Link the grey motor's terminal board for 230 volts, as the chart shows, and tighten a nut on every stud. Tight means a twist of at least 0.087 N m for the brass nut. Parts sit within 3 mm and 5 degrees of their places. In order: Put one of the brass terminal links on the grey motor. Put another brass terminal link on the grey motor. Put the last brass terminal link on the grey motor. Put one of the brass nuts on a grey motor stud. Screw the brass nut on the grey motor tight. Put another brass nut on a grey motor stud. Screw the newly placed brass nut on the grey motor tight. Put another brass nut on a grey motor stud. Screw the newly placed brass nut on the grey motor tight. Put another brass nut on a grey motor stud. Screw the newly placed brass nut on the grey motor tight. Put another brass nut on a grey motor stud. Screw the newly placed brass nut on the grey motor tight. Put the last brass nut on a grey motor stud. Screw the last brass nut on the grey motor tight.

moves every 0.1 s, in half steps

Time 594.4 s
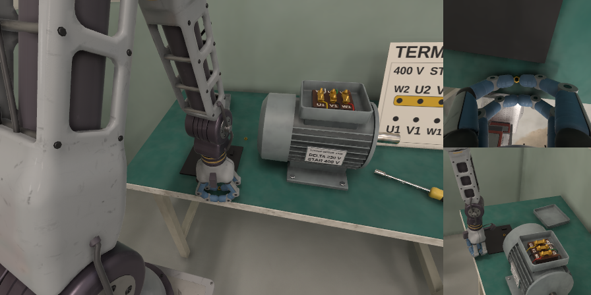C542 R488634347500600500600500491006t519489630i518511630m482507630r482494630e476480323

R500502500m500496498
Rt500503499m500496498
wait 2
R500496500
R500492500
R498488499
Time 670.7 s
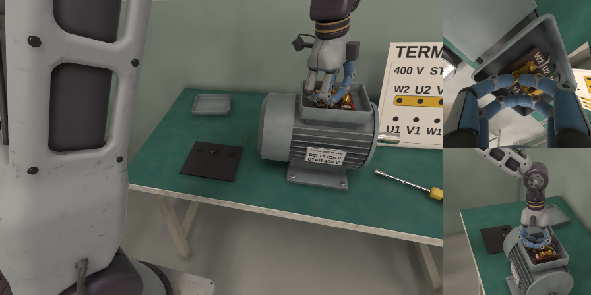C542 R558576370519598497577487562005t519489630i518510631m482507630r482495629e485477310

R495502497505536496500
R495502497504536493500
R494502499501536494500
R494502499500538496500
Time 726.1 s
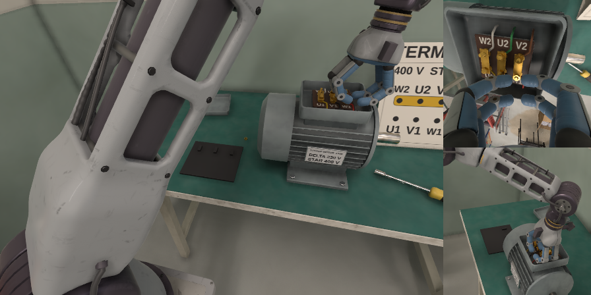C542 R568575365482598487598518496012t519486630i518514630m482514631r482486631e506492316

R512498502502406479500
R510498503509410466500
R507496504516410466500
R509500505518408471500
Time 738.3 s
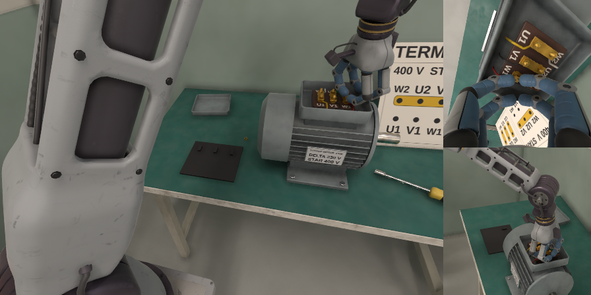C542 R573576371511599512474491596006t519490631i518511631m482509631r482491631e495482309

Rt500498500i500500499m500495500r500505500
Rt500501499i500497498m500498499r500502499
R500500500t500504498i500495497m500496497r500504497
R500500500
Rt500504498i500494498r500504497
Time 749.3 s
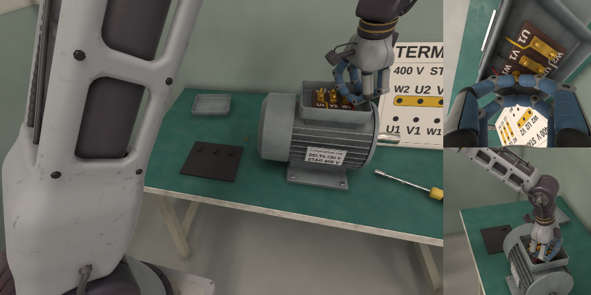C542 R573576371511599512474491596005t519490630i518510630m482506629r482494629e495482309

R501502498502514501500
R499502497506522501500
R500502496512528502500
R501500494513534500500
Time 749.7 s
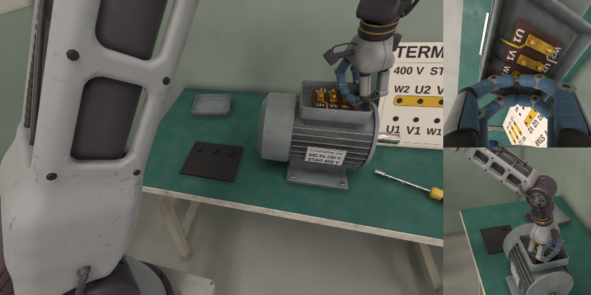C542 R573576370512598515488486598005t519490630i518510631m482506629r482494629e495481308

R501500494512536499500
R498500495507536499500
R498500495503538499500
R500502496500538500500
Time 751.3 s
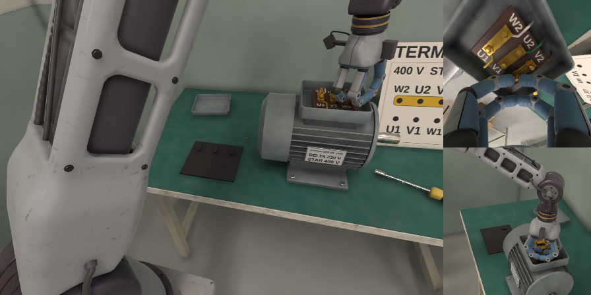C542 R571575366510599490582497557005t519490630i518510630m482506629r482494629e496484314

R497502496495536509500
R496502498495536509500
R498502499494534511500
R498502499494534515500
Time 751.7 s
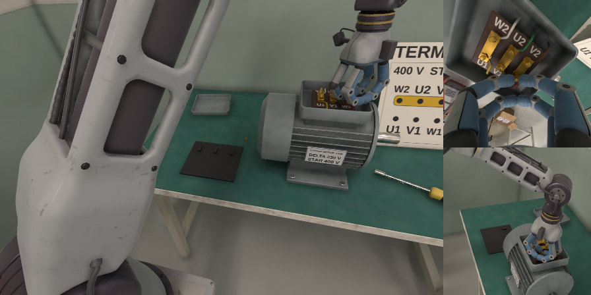C542 R570575365500599485594505534005t519489631i518510630m482506629r482494629e500488316

R498502499496534516500
R498502499496534516500
R496502498497534514500
R496502500499536511500
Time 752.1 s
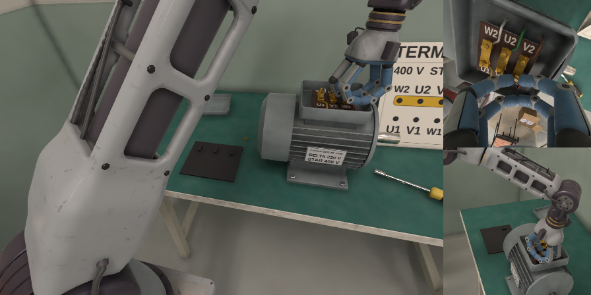C542 R569575365485598484598517509005t519489631i518509630m482506629r482494629e506492318

R496502500502536505500
R494502499501538503500
R494502499500538500500
R493502501500538500500
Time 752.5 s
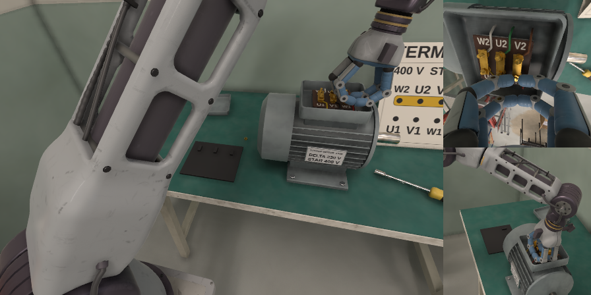C542 R567575365479597490596519482005t519489631i518509630m482506629r482494629e507492316

R495502502500536500500
R495502502500536500500
R495502502500538500500
R494502503500538500500
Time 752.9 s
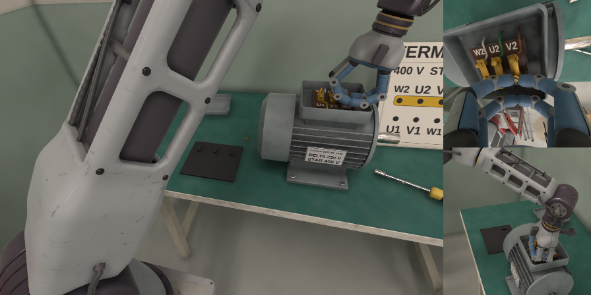C542 R566576365477597496588519456005t519489631i518509630m482506629r482494629e506491314

R495502504500538500500
R496502503500536500500
R496502503500536500500
R498502504500538500500
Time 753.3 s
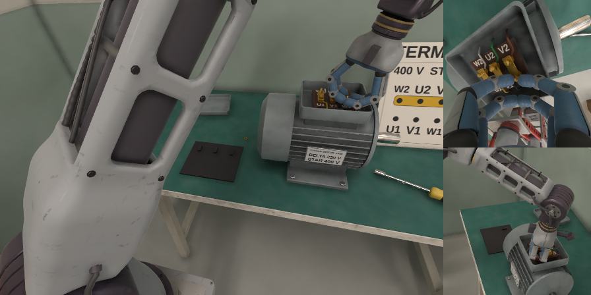C542 R565576366477597503572519433005t519489631i518509630m482506629r482494629e505489312

R497502505500538500500
R497502505500538500500
R497502505500538500500
R498502504500536500500
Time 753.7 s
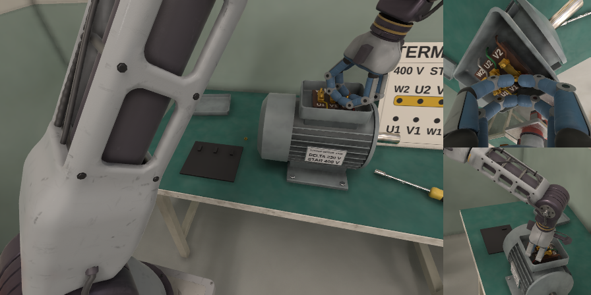C542 R564576367478597509550519416005t519489631i518509630m482506629r482494629e503487310

R498502504500536500500
R499502506500534500500
R500502504500530500500
R501502503500520500500
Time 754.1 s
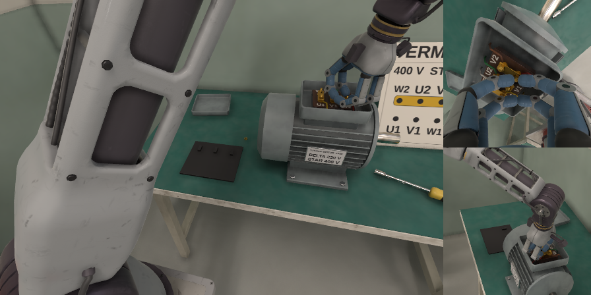C542 R564576368481597514528519406005t519489631i518509630m482506629r482494629e501485309

R501502503500510500500
R502502501
Ri500496499
hold
R500500500500500500500
hold
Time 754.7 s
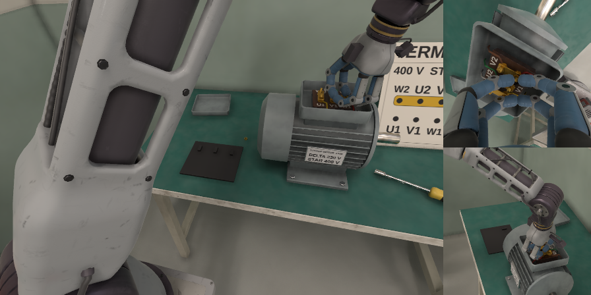C542 R563576368482597515523519405005t519489631i518510630m482506629r482494629e501484309

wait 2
Rt500503498i500497499m500498499r500502499
Rt500501500i500499500m500499500r500501500
Rt500499500i500501500m500501500r500499500
hold
Rt500498500i500502500m500501500r500499500
Rt500498500i500502500m500501500r500499500
Rt500497500i500503500m500505500r500495500
Rt500499499m500505500r500494500
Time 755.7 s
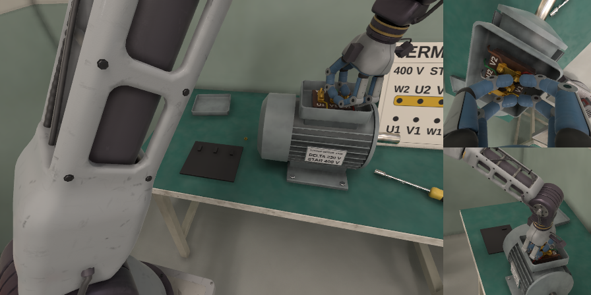C542 R563576368482597515523519405009t519486631i518512630m482509630r482491630e501484309

Rm500505501r500495501
hold
R500500500500498500500
R501496498500492500500
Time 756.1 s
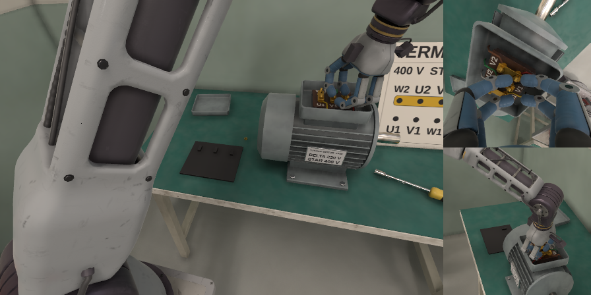C542 R563576368482597515524519405011t519486630i518513630m482513631r482487631e501484309

R504494497500478500500
R506494494500454500500
R508498493500432500500
R509500491500416500500
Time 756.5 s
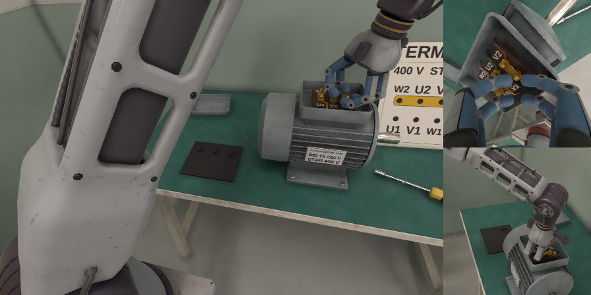C542 R564574367478597509552519417011t519486630i518513630m482514631r482487631e503487310

R511500492500406500500
R513500493500402500500
R514502496498400499500
R514502499499400497500
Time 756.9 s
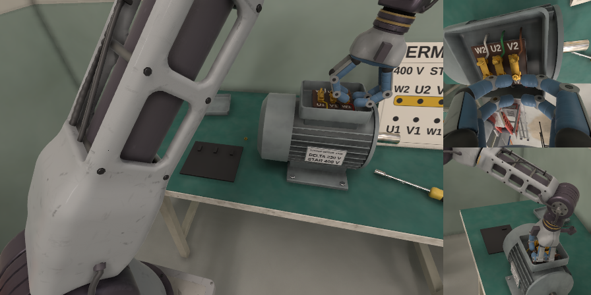C542 R567575365478597492594519472011t519486630i518513630m482514631r482487631e507491316

R513500500500402491500
R512500502503406477500
R510498503510410464500
R506498506516410466500
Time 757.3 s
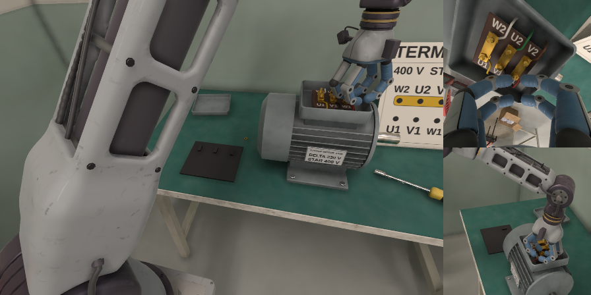C542 R571575365502599487591503541011t519486630i518513630m482514631r482487631e499487315

R506498506519408474500
R507498508519406481500
R509498509517406486500
R506500510511406492500
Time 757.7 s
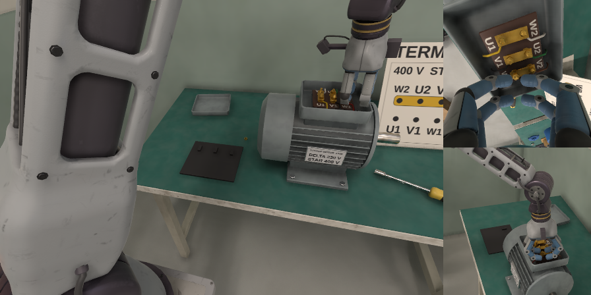C542 R573574368520598509543483589011t519486630i518513630m482514631r482487631e492479307

R504500514503408499500
R501500514490416502500
R500502513482430499500
R498504508485454499500
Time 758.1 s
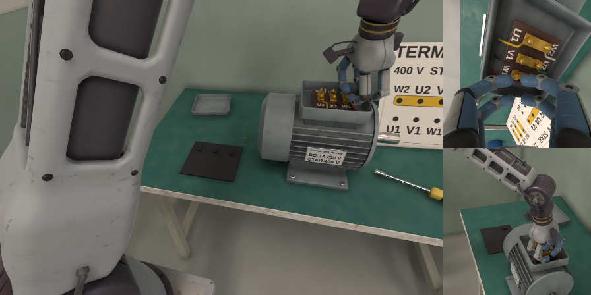C542 R573574371512598514484488598011t519486630i518513630m482514631r482487631e494481308

R500508504494476499500
hold
R500502500500498500500
hold
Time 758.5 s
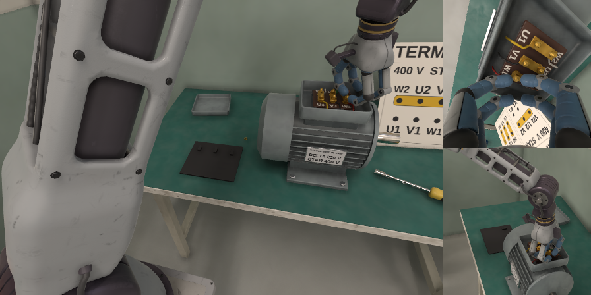C542 R573576371511599512473491596011t519486630i518513630m482514631r482487631e495482309

hold
Rt500502500i500498500m500498500r500502500
Rt500505500i500495500m500495500r500505500
hold
Rt500504501i500495500m500495500r500505500
Rt500499500i500499500m500495500r500505500
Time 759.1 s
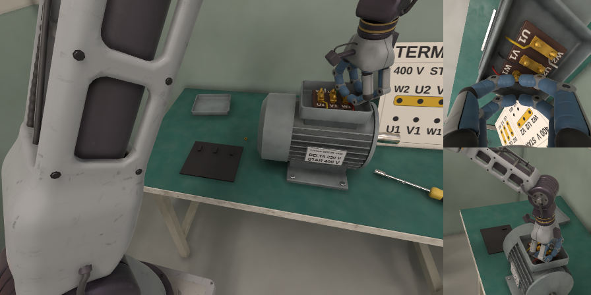C542 R573575371511599512474491596005t519490631i518510631m482509631r482491631e495482309

Rm500499499r500501499
Rt500502498i500495497m500497498r500502498
Rt500503498i500494497m500496497r500504497
Ri500494497
Rt500504499
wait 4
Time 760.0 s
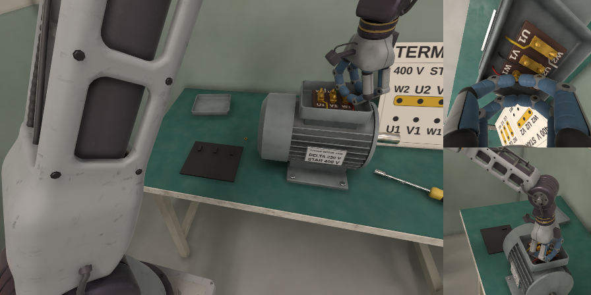C542 R573575371511599512474491596004t519490631i518510631m482506630r482494629e495482309

R500502500500502500500
R501502498502510501500
R502502496504520500500
R501502494511528501500
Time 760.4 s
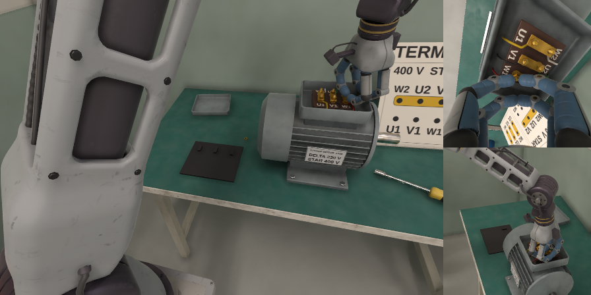C542 R573575371512598513483489598004t519490630i518510631m482506630r482494629e495481309

R501502494513532500500
R501502494512534499500
R500500496509536500500
R500500496504538500500
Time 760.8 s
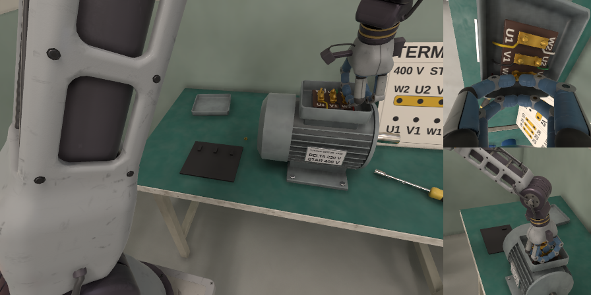C542 R573575369515597518509481598004t519490630i518511632m482506630r482494629e493479306

R500500496500538500500
R498502495500538500500
R498502495500538500500
R498502495500538500500
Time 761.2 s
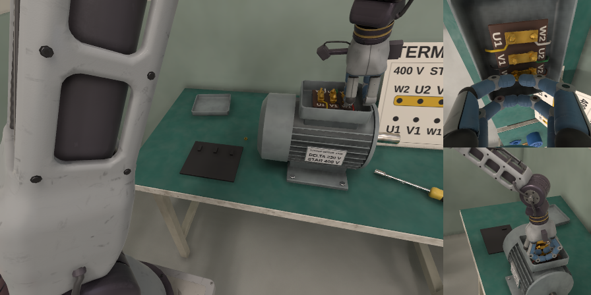C542 R573575368520597513536481591004t519490630i518510632m482506630r482494629e492479306

R498500495500538500500
R498500495497538501500
R497502496494536503500t499503498i500492495
R499502497490534506500
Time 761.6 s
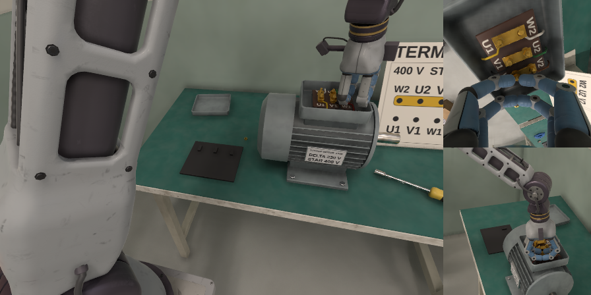C542 R572575367520598504560484579004t518490630i518510631m482506630r482494629e491479308

R499500497488534509500
R499500497487534511500
R499500497489534512500
R496502498492534511500
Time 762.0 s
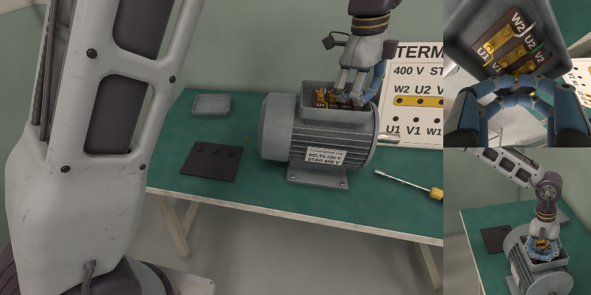C542 R571575366512599492579496562004t518489631i518510631m482506630r482494629e495483312

R496502498493536510500
R496502498494536508500i500494497
R496502498496536507500
R496502498497534510500
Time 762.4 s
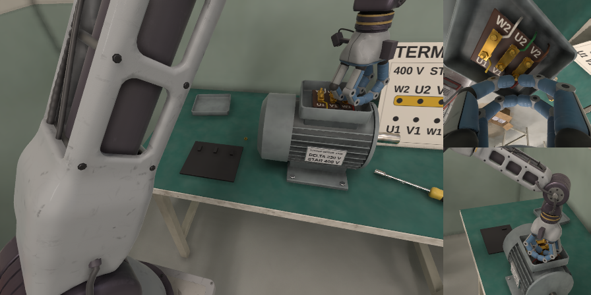C542 R570575365503599486592503539004t518489631i518509630m482506630r482494629e499486315

R496502498495534513500
R496502498493534517500
R496502498495534518500
R496502498497534514500
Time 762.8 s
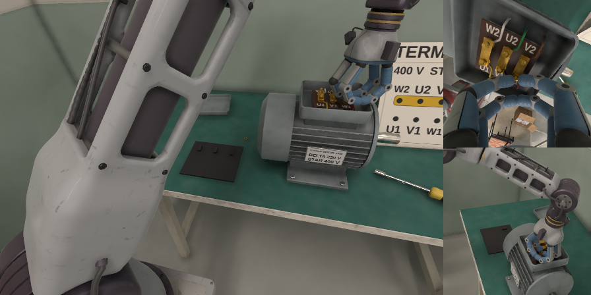C542 R569575365487598484598515514004t518489631i518509630m482506630r482494629e505491318

R495502497499534511500
R494502499501536507500
R494502499501538503500
R494502499500538500500
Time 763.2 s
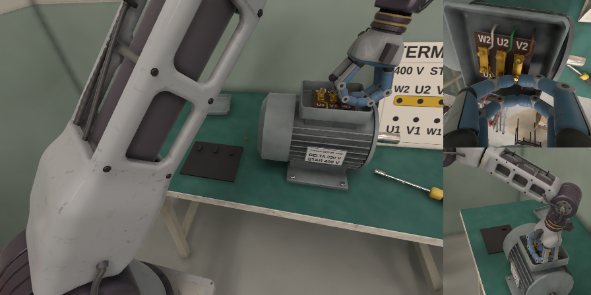C542 R568576365480597489597519487004t518489631i518509630m482506630r482494629e507492317

R496502500500536500500i499495498
R495502502500536500500
R495502502500538500500t501505497i499495498
R494502503500538500500i499496499
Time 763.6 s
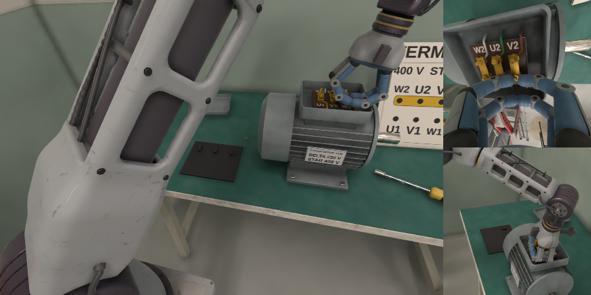C542 R566576365477597495590519460004t518489631i518509630m482506630r482494629e507491315

R494502503500536500500i499496499
R495502504500536500500i499495498
R496502503500538500500i499495498
R496502503500538500500i499495498
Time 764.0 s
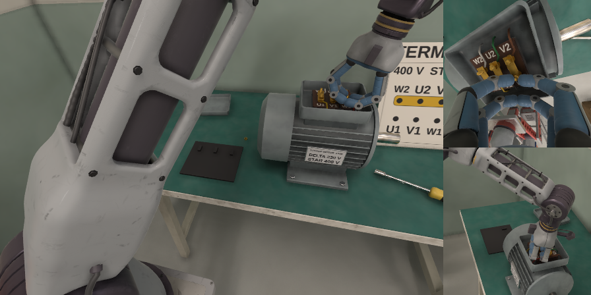C542 R565576366477597502575519437005t519489631i518509630m482506630r482494629e505489313

R495502504500538500500i499495498
R497502505500538500500i498495498
R497502505500536500500i498495498
R497502505500536500500i498495498
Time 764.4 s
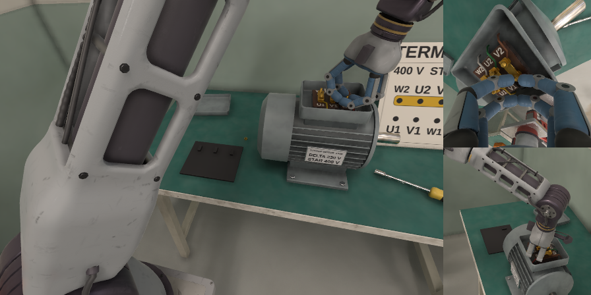C542 R564576367478597508555519419005t519489631i518509630m482506630r482494629e504487311

R498502504500538500500i498495498
R500502504500538500500i498495498
R499502506500536500500i498496498
R500502504500530500500t500505496i498496498
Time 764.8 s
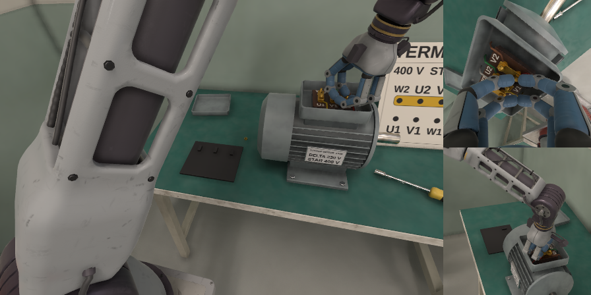C542 R564576368481597514531519407005t519489631i518510631m482506630r482494629e502485309

R501500503500522500500i498495498
R502500501500512500500i498495498
Ri498496499
Ri498496499
R502500501500500500500i498496499
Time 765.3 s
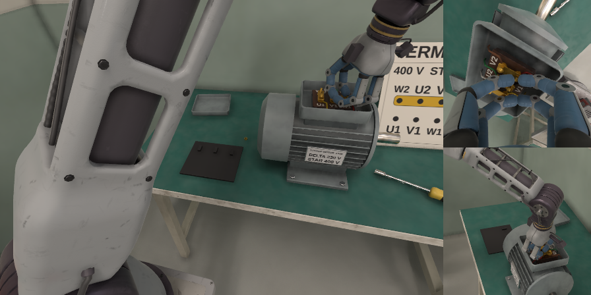C542 R563576368482597515524519405005t519489631i518510631m482506630r482494629e501484309

Ri498496498
Rt500503498i499497499m500498499r500502499
Rt500501500i500499500m500499500r500501500
Rt500499500i500501500m500501500r500499500
hold
Rt500498500m500501500r500499500
Rt500498500i500502500m500501500r500499500
Rt500497500i500503500m500505500r500495500
Rt500499500m500506501r500494501
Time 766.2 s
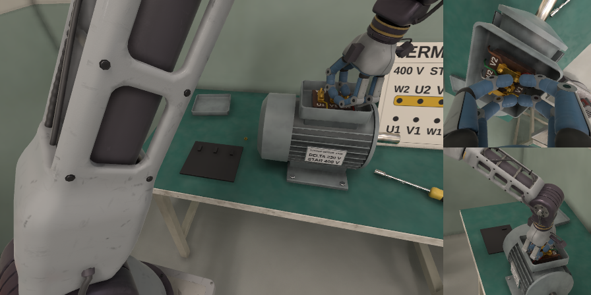C542 R564576368482597515524519405009t519486631i518512631m482509630r482491630e501485309

hold
hold
Rm500501500r500499500
R499496497500494500500
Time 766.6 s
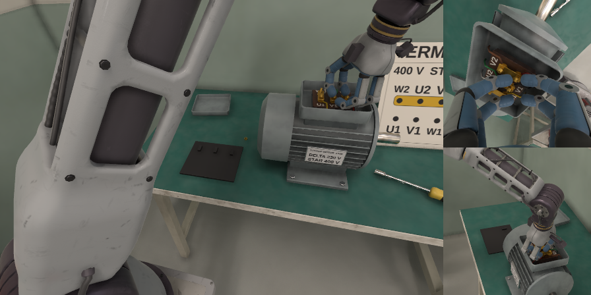C542 R564576368482597515524519405011t519486631i518513631m482513631r482487631e501485309

R500492496500482500500
R504494493500458500500
R506500492500434500500
R509502491500416500500
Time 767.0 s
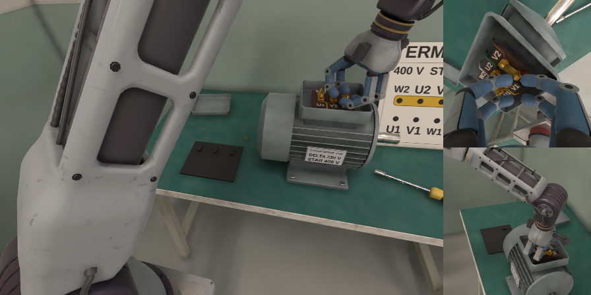C542 R564575367478597509551519416011t519486631i518513631m482514631r482487631e503486310

R511502492500406500500
R513500493500402500500
R514500496498400499500
R514500499499400497500
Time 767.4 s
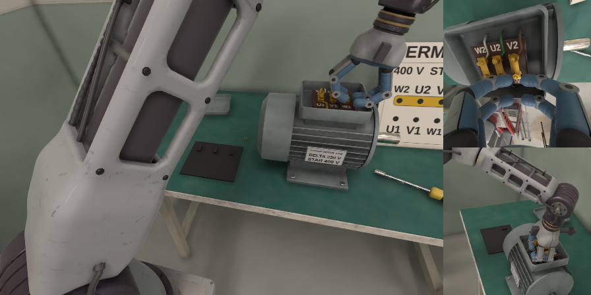C542 R567575365478597492594519470011t519486631i518513631m482514631r482486631e507491315

R513500500500402491500
R512498504503406477500
R509498505509410466500
R509500505515410467500
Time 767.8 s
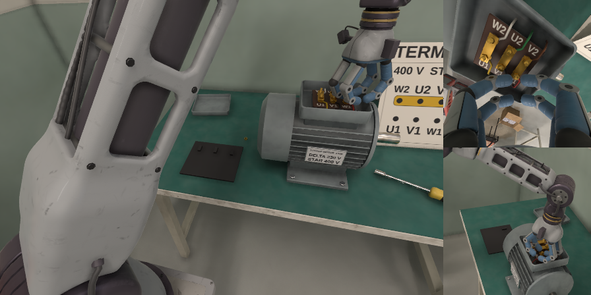C542 R570575365501599486592504539011t519486631i518513631m482514631r482486631e500487315

R509500505518408471500
R508500506519406478500
R507498508519406485500
R508500511513406493500
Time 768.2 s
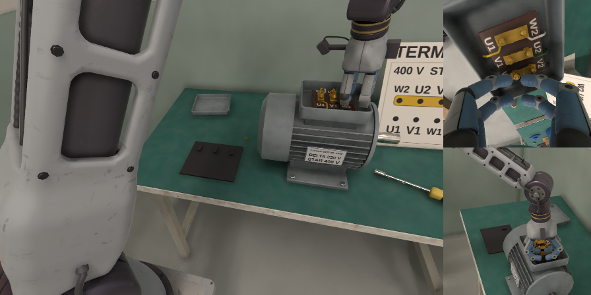C542 R573575367520598509545483588011t519486631i518513631m482514631r482486631e491479307

R505498512503406499500
R501502514488414501500
R501502514482428499500
R499506511485452499500
